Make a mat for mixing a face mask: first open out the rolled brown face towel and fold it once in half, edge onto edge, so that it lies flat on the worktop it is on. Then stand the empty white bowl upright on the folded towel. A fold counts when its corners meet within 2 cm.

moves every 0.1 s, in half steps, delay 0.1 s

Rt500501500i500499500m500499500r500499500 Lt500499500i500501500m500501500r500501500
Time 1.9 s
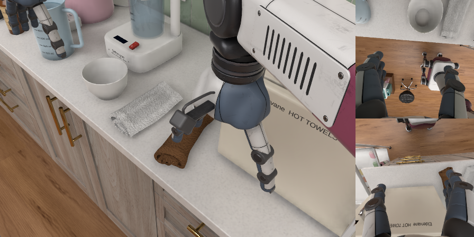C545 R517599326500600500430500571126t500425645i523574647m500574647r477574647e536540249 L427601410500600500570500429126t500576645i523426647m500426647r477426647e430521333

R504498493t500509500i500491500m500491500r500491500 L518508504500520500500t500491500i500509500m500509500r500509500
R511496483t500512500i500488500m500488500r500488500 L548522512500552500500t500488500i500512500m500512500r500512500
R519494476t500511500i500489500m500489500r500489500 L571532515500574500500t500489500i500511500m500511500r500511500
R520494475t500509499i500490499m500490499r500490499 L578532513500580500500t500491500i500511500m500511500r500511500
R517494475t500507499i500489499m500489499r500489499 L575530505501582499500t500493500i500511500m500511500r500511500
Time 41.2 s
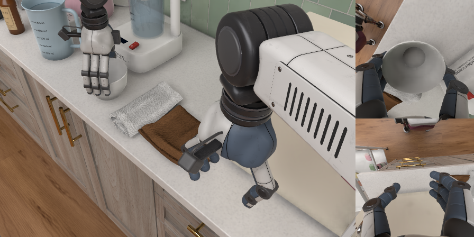C545 R517607319496600504429494570064t500458645i523540646m500540646r477540646e540543240 L454639427500600500517500598112t500565646i523441648m500435646r477441648e395545387

L499452499t500491502m500512502
L500446500
L500446500
L500464500
hold
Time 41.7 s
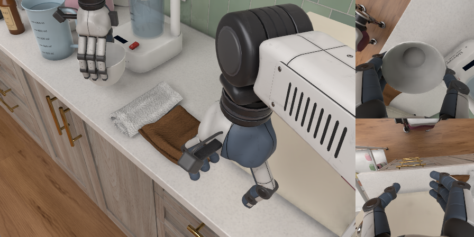C545 R517607319496600504429494570064t500458645i523540646m500540646r477540646e540543240 L454626427500600500518500598112t500565646i523442647m500436645r477441647e392541384

hold
hold
L531498466
L561496431
L577496416
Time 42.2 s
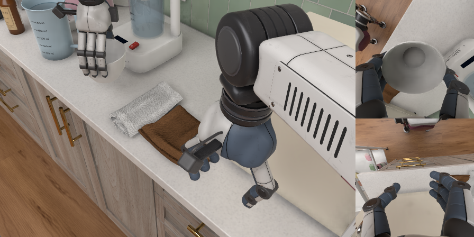C545 R517607319496600504429495570064t500458645i523540646m500540646r477540646e540543240 L456625425500600500517500598112t500565646i523442647m500436645r477441647e394539383

L578498420
L580498424
L581498425
L585500427
L585502430
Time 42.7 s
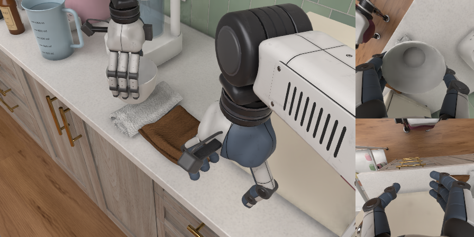C545 R517607319496600504429495570064t500458645i523540646m500540646r477540646e540543240 L477624403500600501517499598112t500565646i523442647m500436645r477441647e409535375

L582504435
L578508440497500500500
L571512447
L562520455
L541530471
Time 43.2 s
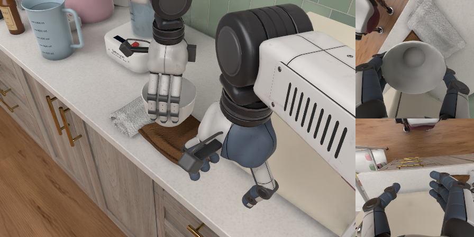C545 R517607319496600504429494570064t500458645i523540646m500540646r477540646e540543240 L498626386499600500517501598112t500565646i523442647m500436645r477441647e427538367

L523538483
L509534494
L501526499
L500518500
L500516500
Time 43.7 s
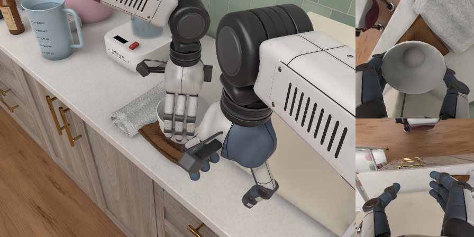C545 R517607319496600504429494570064t500458645i523540646m500540646r477540646e540543240 L504635382499600499517501598112t500565646i523442647m500436645r477441647e434543366

L500516500
L500514500t500492502r500506501
L500508500
hold
hold
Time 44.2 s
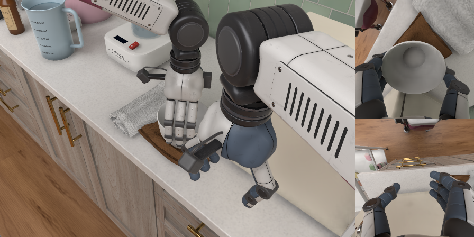C545 R517607319496600504429494570064t500458645i523540646m500540646r477540646e540543240 L504638382500600499517501598112t500565646i523442647m500436645r477441647e435544367

L499502499
L500504500t500494501i500502500m500509502r500504501
Lt500498501i500501500m500503501r500501500
Lt500501500i500499500m500499500r500499500
Lt500502500i500497500m500498500r500498500
Lt500503500i500496500m500497500r500496500
Lt500504500i500495500m500496500r500495500
Lt500507500i500488500m500491501r500488500
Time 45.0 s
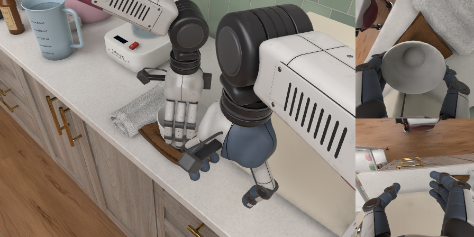C545 R517607319496600504429494570064t500458645i523540646m500540646r477540646e540543240 L504638382500600499517501598119t500569645i523439647m500433645r477438647e435544367

Lt500507500
Lt500504500i500492500m500496501
Lm500501501r500497500
L500496500i500499500
L500476500
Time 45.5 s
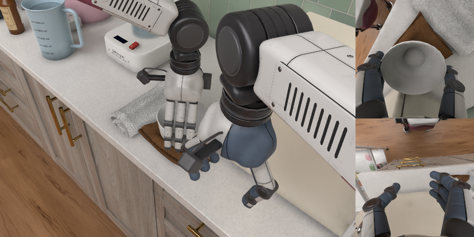C545 R517607319496600504429494570064t500458645i523540646m500540646r477540646e540543240 L504638382500600499517501598126t500576645i523427647m500425646r477426647e435544367

L500454500
L499442499
L493440499
L475444500
L452446500
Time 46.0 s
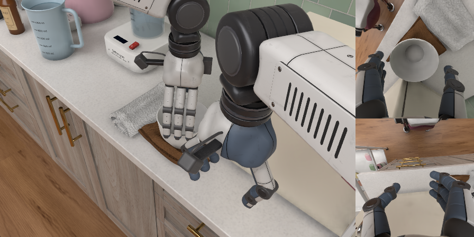C545 R517607319496600504429494570064t500458645i523540646m500540646r477540646e540543240 L503625381500600500517500598126t500576645i523427647m500425647r477426647e429537365

L425448498
L408450498
L402452498
L402452498
L401452497e388482515
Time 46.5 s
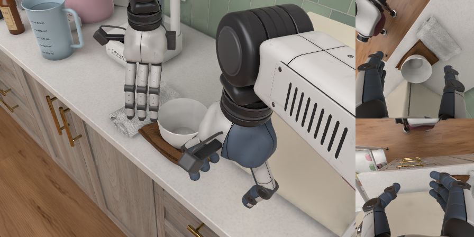C545 R517607319496600504429494570064t500458645i523540646m500540646r477540646e540543240 L481612381500600500517500598126t500576645i523427647m500425647r477426647e406525364

L407456497e381510542
L439472501e422520538
hold
hold
R501500499
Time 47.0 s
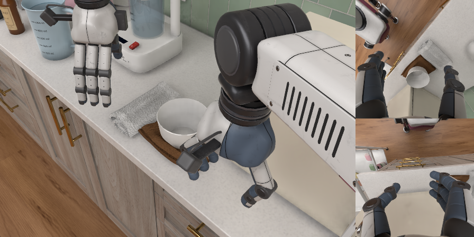C545 R517607319496600504429494570064t500458645i523540646m500540646r477540646e540543240 L466604381500600499517500598126t500576645i523427647m500425647r477426647e389527370

hold
hold
hold
hold
hold
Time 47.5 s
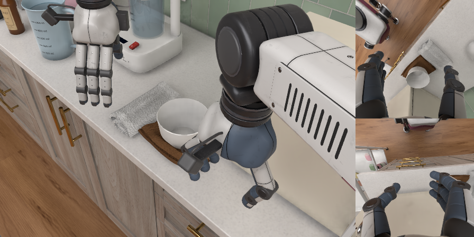C545 R517607319496600504429494570064t500458645i523540646m500540646r477540646e540543240 L466605381499600499517501598126t500576645i523427647m500425647r477426647e390527370

hold
hold
hold
hold
hold
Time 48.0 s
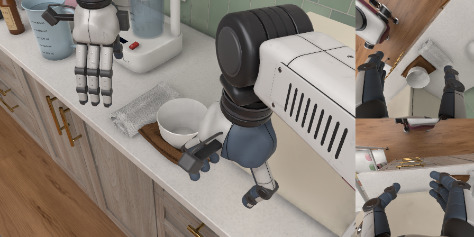C545 R517607319496600504429494570064t500458645i523540646m500540646r477540646e540543240 L466604381499600499517501598126t500576645i523427647m500425647r477426647e390527370

hold
hold
hold
hold
hold
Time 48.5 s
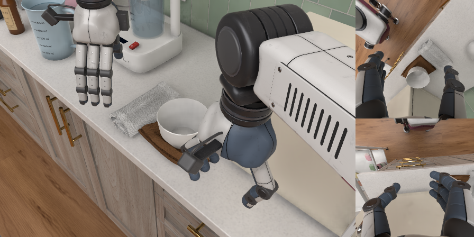C545 R517607319496600504429494570064t500458645i523540646m500540646r477540646e540543240 L466604381499600499517501598126t500576645i523427647m500425647r477426647e390527370

done
